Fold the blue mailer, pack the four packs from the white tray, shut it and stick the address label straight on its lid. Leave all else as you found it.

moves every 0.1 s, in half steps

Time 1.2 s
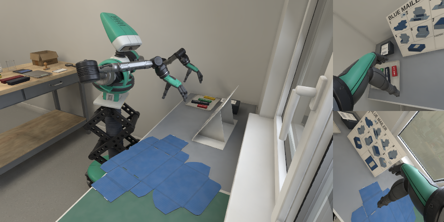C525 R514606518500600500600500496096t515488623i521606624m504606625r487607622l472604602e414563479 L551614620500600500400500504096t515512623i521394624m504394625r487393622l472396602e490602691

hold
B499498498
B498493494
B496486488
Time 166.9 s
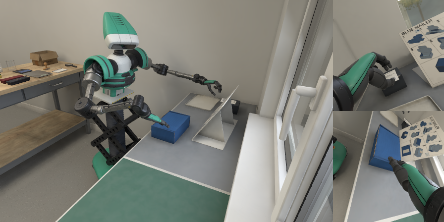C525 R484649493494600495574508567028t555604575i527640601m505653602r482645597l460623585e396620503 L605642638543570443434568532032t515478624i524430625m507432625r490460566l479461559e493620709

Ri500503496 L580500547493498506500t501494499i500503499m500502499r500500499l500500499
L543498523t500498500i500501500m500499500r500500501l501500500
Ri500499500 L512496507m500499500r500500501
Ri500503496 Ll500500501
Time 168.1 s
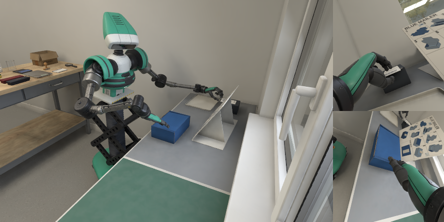C525 R484649493494600495574508567028t555604575i526640602m505653602r482645597l460623585e396620503 L609654639555556439445580524023t515472624i524434625m507433625r490460566l479461559e491639690

L530496488t500499500i500501500m500501500l501500500
Ri500499500 L523494490t500493498i499504499m500504499r500499499l500500499
Ri500503496 L515494495t500499500i500501500m500501500r500499500l500500499
Lt500502501l500500501
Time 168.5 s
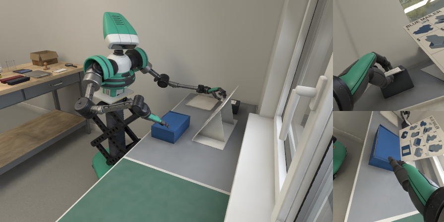C525 R484649493494600495574508567027t555604575i526639602m505653602r482645597l460623585e396620503 L615654636556556439446581524017t515468623i523437625m507436624r490460566l479461559e496636685

Li500498501r500500501l500500501
Li500499500
Lt500497500i500503500m500502500
Ri500499500 Lt500494500i500505500m500505500
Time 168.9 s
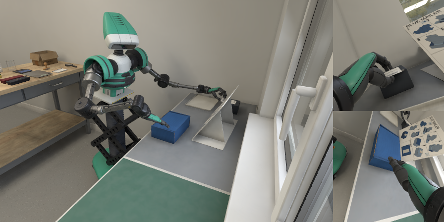C525 R484649493494600495574508567028t555604575i526641600m505653602r482645597l460623585e396620503 L615654636556556439446581524021t515471625i524436625m507435625r490459566l478461560e496636685

Lt500494500i500505500
Ri500503496 Lt500494500i500505500m500505500
Lt500494500i500505500m500505500
Lt500495500i500505500m500505500
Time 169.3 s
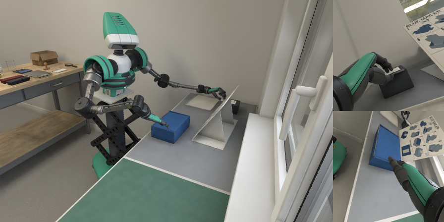C525 R484649492494600495574508567028t555604575i526640602m505653602r482645597l460623585e396620503 L615654636556556439446581524006t515463625i524442626m507442625r490459566l478461560e496636685

Ri501504495 Lt500494500i500506500m500505500
Li500506500m500505500
Li500503500m500503500
Ri500499500 L497494501t500491497i499503498m499503498r500500499l501500499
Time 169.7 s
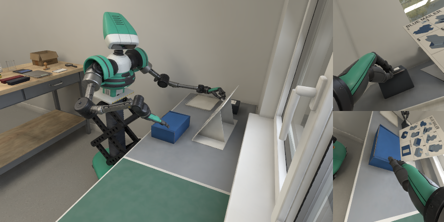C525 R484649493494600495574508567028t555604575i527641601m505653602r482645597l460623585e396620503 L615654636556556439446581524000t515461626i524447626m507446626r490459566l478461560e496636685

Ri500503496 L492482503t501484494i498505497m499505497r500500497l501500497
L485462507t502479491i498506496m499507495
L482444508t503481492r500500497l501500497
L485420505t503483493i498507496r500500497l501499497e492480550
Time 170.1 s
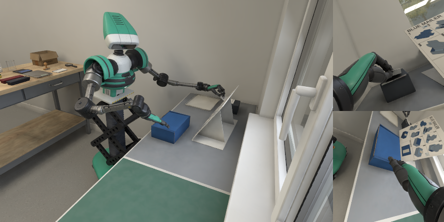C525 R484649492494600495574508567028t555604575i526641601m505653602r482645597l460623585e396620503 L613647637556556439446581523000t515457624i523447626m506445625r490460563l479461557e493635692

L489412502t502485494i498509496r500500497
Ri500499500 L493440502r500500497l500500498
Ri500503496 Lr500500497l500500498
hold
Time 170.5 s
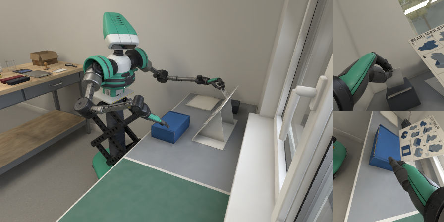C525 R484649492494600495574508567027t555604575i526639602m505653602r482645597l460623585e396620503 L611635637556556439446581524000t515456624i524447626m506445625r490460559l479460554e493630699

Lr500499497l500499498
L493498497
Ri500499500 L457492488
Ri501503496 L417486477t502486494r499499499l500499499
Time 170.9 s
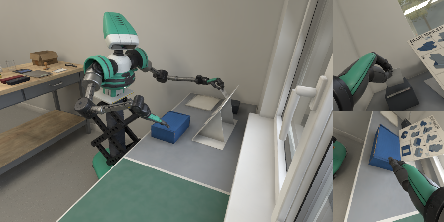C525 R484649492494600495574508567028t555604575i526641600m505653602r482645597l460623585e396620503 L610634637556556439446581523000t515456624i524447626m506445625r490459557l479459552e491630702

L396482469
L393482466
L396484465r500498499
L399486462
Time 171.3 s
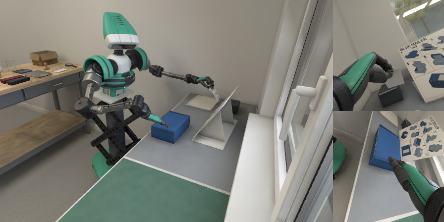C525 R484649493494600495574508567028t555604575i527641600m505653602r482645597l460623585e396620503 L588630631557555439446581523000t515457624i523447625m506446624r490458556l478459551e480623719

Ri500499500 L408492444502504501500e490448537
L418496428
Ri500503496 L425498422
L425500421499502502500
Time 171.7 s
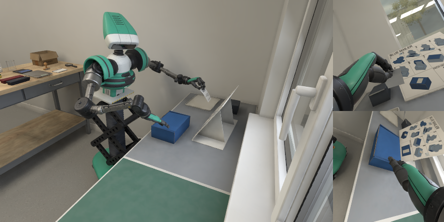C525 R484649492494600495574508567027t555604575i526638603m505653602r482645597l460623585e396620503 L567629617556555439446581524000t515457624i523447625m506446624r490457556l478459551e481615723

L425500421499504502500
L425498422502504501500e518526475
L425498422e517534466
L425500421500502500500e514548456
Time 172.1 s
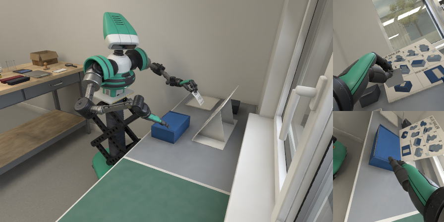C525 R484649493494600495574508567028t555604575i526640601m505653602r482645597l460623585e396620503 L550628600555556438446580525000t515457624i523447625m506446624r490457556l478459551e484621717

L423498420500504500500
L423500422
L425498421500504500500
L425498421e504556427
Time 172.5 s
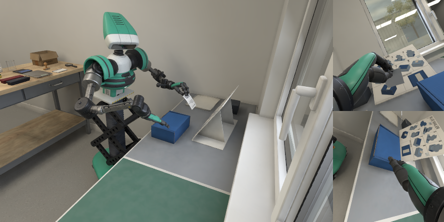C525 R484649493494600495574508567028t555604575i526640601m505653602r482645597l460623585e396620503 L536628585554556437447580526000t515457624i523447625m506446624r490457556l478459551e486634704

L425498421e502552420
L429498417500502500500
L440502411
L448504406500502500500e490538396
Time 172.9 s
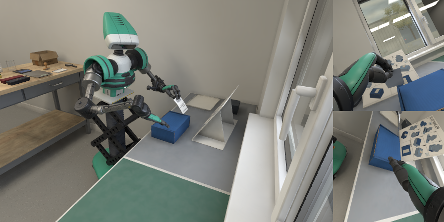C525 R484649493494600495574508567028t555604575i526640601m505653602r482645597l460623585e396620503 L519628565553556436447581526000t515457624i523447625m506446624r490457556l478459551e485646685

L453506403e490528396
L456510407e485522403
L462530426e477518429
L470548448e474514460
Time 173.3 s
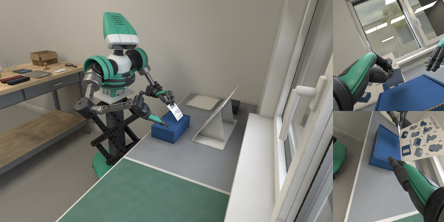C525 R484649492494600495574508567028t555604575i526640601m505653602r482645597l460623585e396620503 L509631546553556436447580527000t515457624i523447625m506446624r490457556l478459551e481651665

L481556476e478512490
L489554496e484510509
L496534505
L499512504
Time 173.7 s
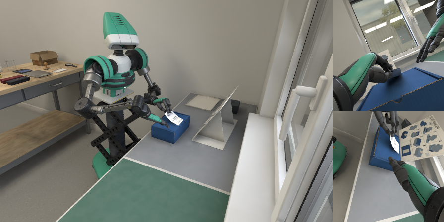C525 R484649493494600495574508567028t555604575i526640601m505653602r482645597l460623585e396620503 L506641543553556436447581526000t515457624i523447625m506446624r490457556l478459551e477653664

hold
hold
L499498502497498501500
L499498502495496502500
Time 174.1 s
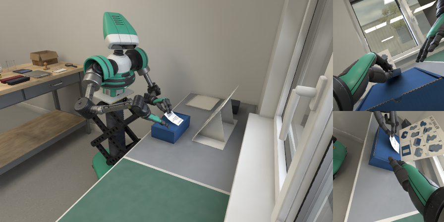C525 R484649492494600495574508567028t555604575i526640601m505653602r482645597l460623585e396620503 L506641543553555436447581526000t515457624i523447625m506446624r490457556l478459551e477653664

L497500503494494504500i498510496m500507497
L497502503494496504500
L494512504496498500500
L492522503
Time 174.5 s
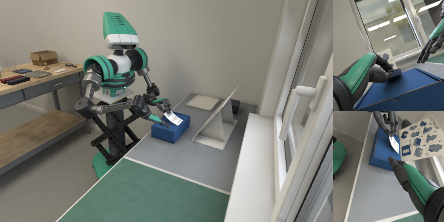C525 R484649492494600495574508567028t555604575i526640601m505653602r482645597l460623585e396620503 L505642544553554435444580521000t515457624i524447625m507445625r490457556l478459551e475654664

L490528505
L492528505
L494518504
hold
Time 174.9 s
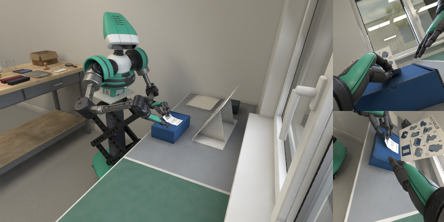C525 R484649492494600495574508567028t555604575i526640601m505653602r482645597l460623585e396620503 L503647544554554435444581521000t515457624i524447625m507445625r490457556l478459551e473655666

hold
hold
L505482498
L510466495
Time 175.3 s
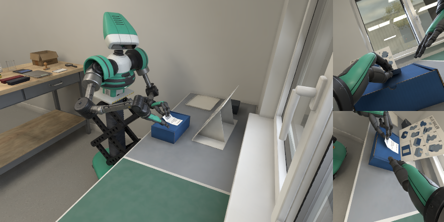C525 R484649492494600495574508567028t555604575i526640601m505653602r482645597l460623585e396620503 L504646544554554435444581521000t515457624i524447625m507446625r490457556l478459551e473655665

L511460493e516492487
L511464493
L502480494500496500500
L496498494500492500500
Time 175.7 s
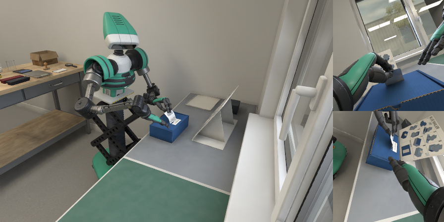C525 R484649492494600495574508567028t555604575i526640601m505653602r482645597l460623585e396620503 L506640543554554436444580520000t515457624i524448625m507446625r490457556l478459551e475654662

L492508493500490500500
L492508493500490500500
L495506496
hold
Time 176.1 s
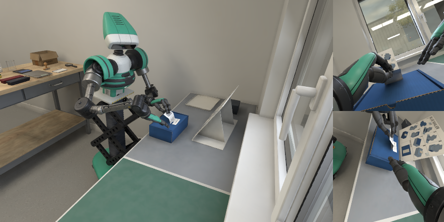C525 R484649492494600495574508567028t555604575i526640601m505653602r482645597l460623585e396620503 L505641542558554439443580517000t515457624i524448625m507445625r490457556l478459551e472655659

hold
hold
L492512505
L482522508
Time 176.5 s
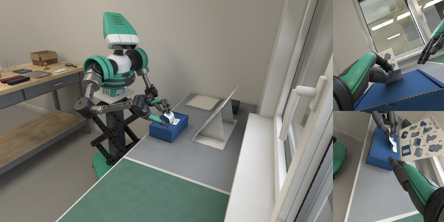C525 R484649493494600495574508567028t555604575i526640601m505653602r482645597l460623585e396620503 L504642542558554439443580517000t515457624i524448625m507445625r490457556l478459551e471655659

L482524508
L489522507
L492518505t502483493i498507497
L492514503
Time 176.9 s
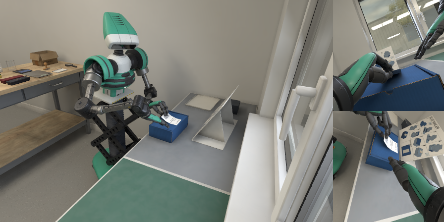C525 R484649492494600495574508567028t555604575i526640601m505653602r482645597l460623585e396620503 L501647544558554439443580517000t514458624i524448625m507446625r490457556l478459551e469656662

L495508502500498500500
hold
hold
L500500500
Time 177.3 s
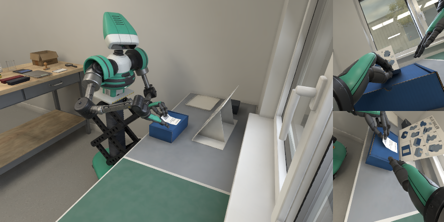C525 R484649492494600495574508567028t555604575i526640601m505653602r482645597l460623585e396620503 L500648544559554440443580516000t514457624i524448625m507446625r490457556l478459551e469657662

R502500505501500498500 Lt502488496i499505498m499505498
R511506534504498495500 Lt501496498i499502499m500502499
R521514563507496494500 Lt500501500i500499500m500499500
R526518578507496492500 Lt500501500i500499500
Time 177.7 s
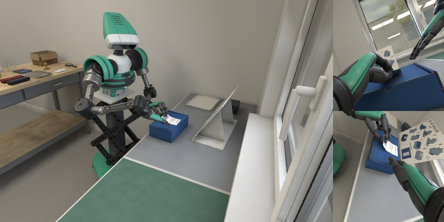C525 R486650499497600497573504568028t555604575i526640601m505653602r482645597l460623585e396623504 L500648544559554440443580516000t514459624i524447625m507445625r490457556l478459551e469657662

R526518578508496490500 Lt500502500i500498500m500498500
R525520576509498493500 Lt500502500i500497500m500497500
R522522566507498494500 Lt500507500i500494500m500494500r500501501l500501501
R521526553504498495500 Lt500510500i500493500m500494500r500501502
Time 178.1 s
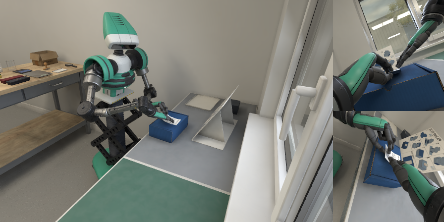C525 R492654514501600502572497569028t555604575i526640601m505653602r482645597l460623585e397628507 L500648544559554440443580516002t514461624i524445625m507442625r490457556l478459551e469657662

R516528536 Lt501510500i500494500r500502506l500501504
R510534519504500495500 L500498500t501508500r500501504
R502540505507500492500 L497498501r500501506l501501506
R499546502509500493500i500503496 L495498502t501502500m499500500r500501505
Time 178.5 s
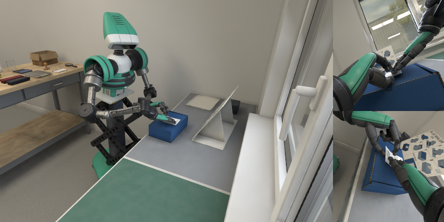C525 R495660520506600505571492570029t555604575i527641600m505655600r482645597l460623585e396632510 L501648544559554440443580516019t514472624i524438625m507437625r490459561l478460555e469657662

R499550502506500496500m499498503 L490500503t501500500r500501503l501501504
R499542502i500500499m499496505 L490500505t502499500r500500502
R499530502495500507500i500497503m499496506 L487498506r500500501
R497526501i500496503m499495506r500498503 L487498506
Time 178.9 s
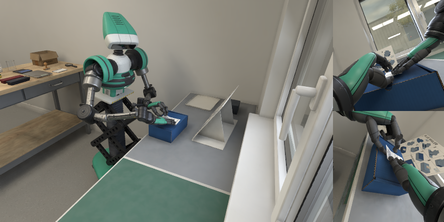C525 R496665521514598513570480569033t555605574i527646594m505658596r482647594l460623585e394635512 L499648545559554440443580516018t514471624i524438625m506437625r490460566l479461560e468657662

Ri500496503m499494508 L485498505t503499500
Ri500495504m498493508r500496505 L485498505e502500505
Ri500496503m498492509 L485496507
Ri499496502m498491510r500495506 L479494509t503500500
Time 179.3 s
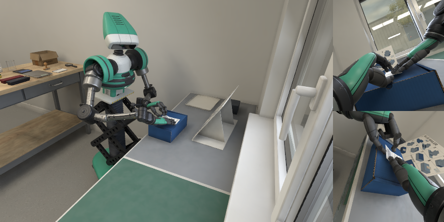C525 R496665521515598514570480569033t555604574i528647592m505659595r483648594l460623585e394635512 L498648546559554440443581516017t515469624i524438625m506437625r490460566l479461560e468657663

Ri499495505m498488513r500494507 L472494513t502499500
Ri498495505m497487515r498493508 L467492513
Ri498495506m495487515r497493509 L468492511
Ri497495506m494486515r496492509 L476494508t503500500
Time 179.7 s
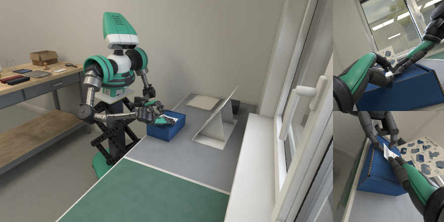C525 R495665522515598513569480570033t555604575i529645592m509658596r485648594l460623585e394635512 L494648548559554440443581516017t514469625i524438625m506437625r490460566l479461560e466658665

Ri497496506m493485516 L485494505t502500500
Ri498496506m493485516r497491509 Lt499500500
Ri499496506m494485516 Lt498500500
Ri500495506m494484516
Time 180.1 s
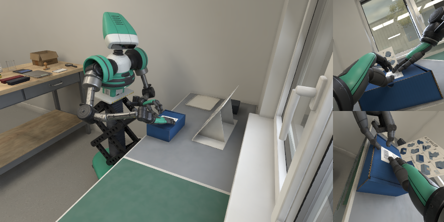C525 R495665522516598513569480570032t555604575i526645595m506657598r482646596l460623585e394635512 L491647549559554440443580516017t516469624i524438625m506437625r490460566l479461560e466658665

Ri500497504m494485515r499492509
Ri500495505m494485516 L504502495
Ri500495506r499492509 L507504494
Rm493483517 L507504494
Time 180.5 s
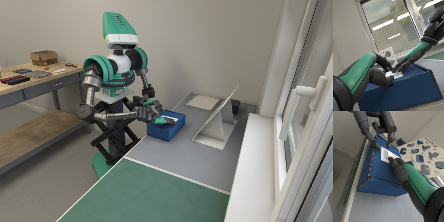C525 R495665522516598513568479570031t555604575i526644595m506656598r482646597l460623585e394635512 L491647549559554440443580516017t515469624i524438625m506437625r490460566l479461560e466658665

Ri500495506r499491509
hold
Ri501495506m493482517r499492508
R498524493i501495506m493482517 L502498505502504501500
R498510493m493481517 L495488541505514498500
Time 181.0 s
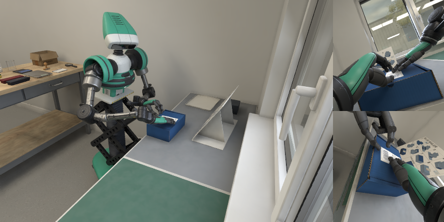C525 R495664522516598513568479570030t555604575i526643597m505655600r482644598l460623585e394635512 L491646550557554439443580518017t515469624i524438625m506437625r490460566l479461560e466658666

R498496493i501495506m493481518r500492507 L497478576508520497500
R498484493m494481516 L514470587508516497500e541468605
R491480496i500496504m496484514 L533468583505510498500e542458597
R467486513500502504500i500502497m498486511r500502499 L548468578e536450591
